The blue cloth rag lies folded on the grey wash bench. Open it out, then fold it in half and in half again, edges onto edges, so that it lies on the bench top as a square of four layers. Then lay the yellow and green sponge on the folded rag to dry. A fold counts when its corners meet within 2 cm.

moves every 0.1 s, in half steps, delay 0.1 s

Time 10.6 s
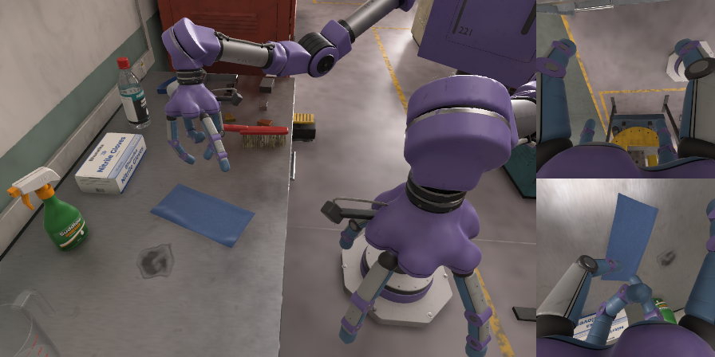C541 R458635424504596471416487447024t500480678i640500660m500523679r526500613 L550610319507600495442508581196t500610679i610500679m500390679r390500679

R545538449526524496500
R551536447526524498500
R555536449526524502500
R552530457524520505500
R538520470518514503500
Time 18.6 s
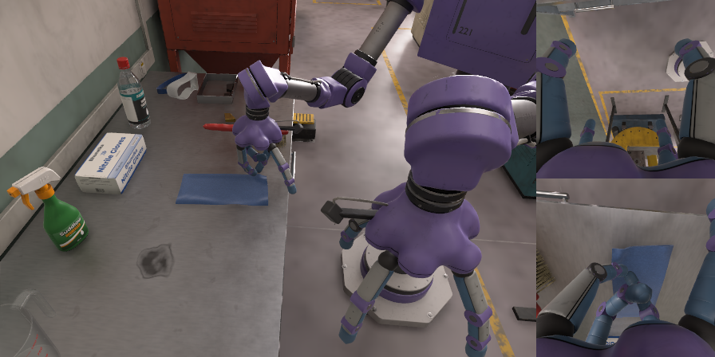C541 R493660443497600498429497430000t500492678i640500660m500510679r526500613 L550610319507600495442508581196t500610679i610500679m500390679r390500679

Rt500485503m500508501
Rt500494499m500508500
Rt500499497m500508500
Rt500503497
Rm500503500
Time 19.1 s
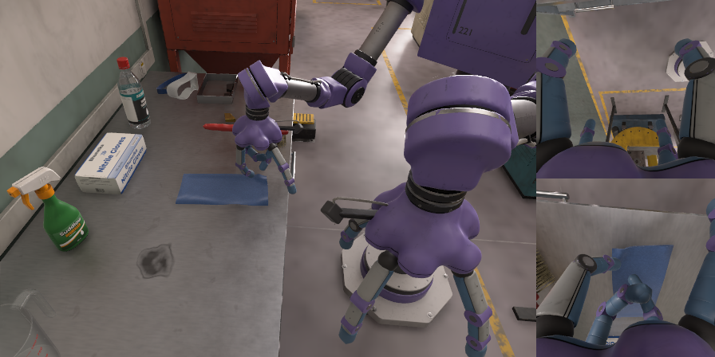C541 R493660443497600498429497430027t500475679i640500660m500521679r526500613 L550610319507600495442508581196t500610679i610500679m500390679r390500679

Rt500501499
hold
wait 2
R508514506502500498500t500500501
R517528509504498496500
R517532511
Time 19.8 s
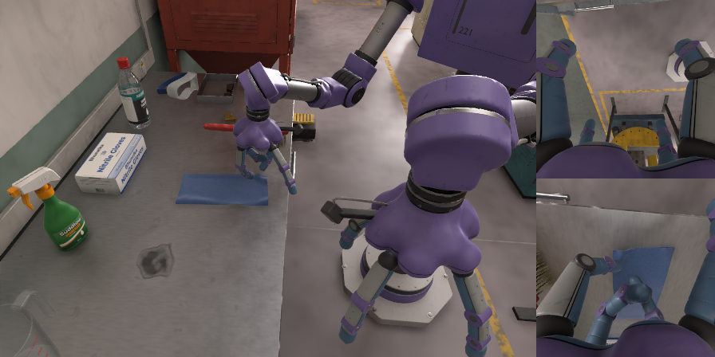C541 R495662444498600499429498430027t500477677i640500660m500524679r526500613 L550610319507600495442508581196t500610679i610500679m500390679r390500679

R510528507502498498500
R504526504
R502522500
R502514500
hold
